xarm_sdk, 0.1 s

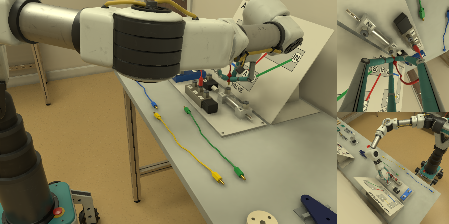R 687 -197 93, 17 55 -82, -33 81 48, 4, tips 0 -4 197, 9 8 199, -9 -1 199. Base. Camera 162 -897 494, 35 78 -52, 91 -41 0
arm.set_servo_cartesian([686.5, -196.8, 92.9, 149.5, 18.5, -168.7])
arm.set_gripper_position(21)
arm.move_thumb(0.0, -3.9, 196.9)
arm.move_index(9.2, 8.3, 198.7)
arm.move_middle(-9.2, -1.3, 198.7)
base.move(0.0, 0.0, 0.0)

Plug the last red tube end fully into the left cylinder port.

arm.set_servo_cartesian([686.3, -196.6, 92.7, 148.4, 18.1, -169.7])
arm.set_gripper_position(8)
arm.move_thumb(0.0, 3.6, 194.0)
arm.move_index(-6.4, -3.2, 191.8)
arm.move_middle(9.9, -5.7, 191.0)
base.move(-0.2, -0.1, 0.0)
